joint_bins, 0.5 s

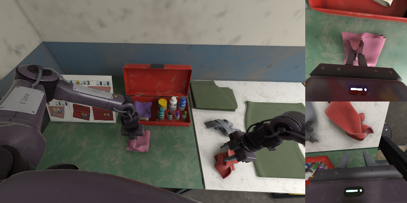R joints 83 62 -109 106 -59 3 27, 407 -237 133, -7 24 -97, -96 -26 0, 44. L joints 76 44 -119 99 -53 -16 -22, 391 211 34, 0 0 -100, 26 -97 0, 12. Torso joints 853. Base. Head 17 52. Camera 128 22 758, 59 18 -79, 30 -96 0

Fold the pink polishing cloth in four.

128 128 128 128 128 128 128 101 128 133 127 129 130 128 124 67 128 128 128 128 128 128
